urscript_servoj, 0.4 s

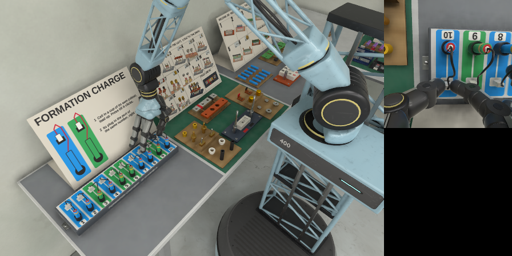R joints 61 45 -6 110 20 34 -89, 327 -518 68, 5 16 -99, 99 10 7, 6, tips 0 -16 175, 30 95 176, 0 13 177, -30 101 174. Torso joints 579. Base. Camera 779 184 915, -48 -52 -70, -74 67 1
servoj([1.0635, 0.7905, -0.1073, 1.9201, 0.3494, 0.5919, -1.5513])
rq_move(245)
set_thumb([0.000, -0.016, 0.175])
set_index([0.030, 0.095, 0.176])
set_middle([0.000, 0.013, 0.177])
set_ring([-0.030, 0.101, 0.174])
set_torso([0.579])
set_base([0.000, 0.000, 0.0000])

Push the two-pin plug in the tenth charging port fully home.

servoj([1.0661, 0.8012, -0.1039, 1.9170, 0.3509, 0.5842, -1.5531])
rq_move(255)
set_thumb([0.000, -0.001, 0.168])
set_middle([0.000, -0.011, 0.166])
set_ring([-0.030, 0.108, 0.170])
